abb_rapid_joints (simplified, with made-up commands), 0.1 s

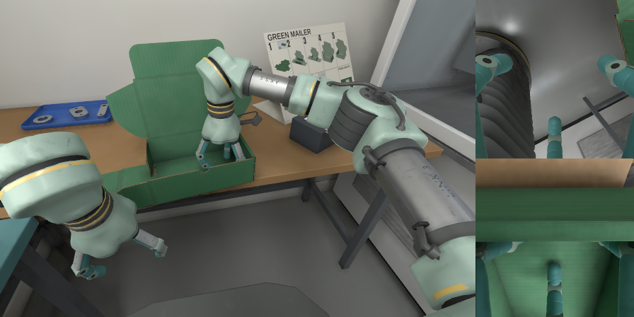R joints 96 14 -86 73 -127 120 40, 569 -53 17, 0 0 -100, -93 36 0, 56, tips 0 -37 146, 31 17 145, -31 17 145. L joints 100 39 -86 141 -128 114 73, 366 147 15, 24 0 -97, 96 16 24, 100, tips 0 58 147, 50 -29 147, -50 -29 147. Torso joints 173. Base. Camera 108 -13 401, 77 -13 -62, -17 -99 0
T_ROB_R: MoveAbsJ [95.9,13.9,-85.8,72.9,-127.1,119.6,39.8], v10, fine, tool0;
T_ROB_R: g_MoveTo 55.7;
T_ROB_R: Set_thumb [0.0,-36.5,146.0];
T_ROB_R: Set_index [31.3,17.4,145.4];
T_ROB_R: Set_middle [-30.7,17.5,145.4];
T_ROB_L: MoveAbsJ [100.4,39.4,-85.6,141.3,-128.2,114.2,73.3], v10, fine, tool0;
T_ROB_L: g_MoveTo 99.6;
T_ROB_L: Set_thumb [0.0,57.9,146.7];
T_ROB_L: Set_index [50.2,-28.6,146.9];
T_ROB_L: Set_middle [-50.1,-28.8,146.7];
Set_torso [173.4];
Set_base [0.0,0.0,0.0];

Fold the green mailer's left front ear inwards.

T_ROB_R: MoveAbsJ [94.9,13.9,-86.0,72.9,-127.3,119.0,39.8], v60, fine, tool0;
T_ROB_R: g_MoveTo 34.5;
T_ROB_R: Set_thumb [0.0,-27.6,144.0];
T_ROB_R: Set_index [20.3,11.3,143.4];
T_ROB_R: Set_middle [-20.2,11.5,143.4];
T_ROB_L: MoveAbsJ [100.2,39.4,-85.8,141.0,-128.4,114.0,73.1], v30, fine, tool0;
T_ROB_L: Set_thumb [0.0,58.0,146.7];
T_ROB_L: Set_index [50.5,-28.5,146.8];
T_ROB_L: Set_middle [-50.4,-29.2,146.7];
Set_base [-0.1,0.0,0.0];
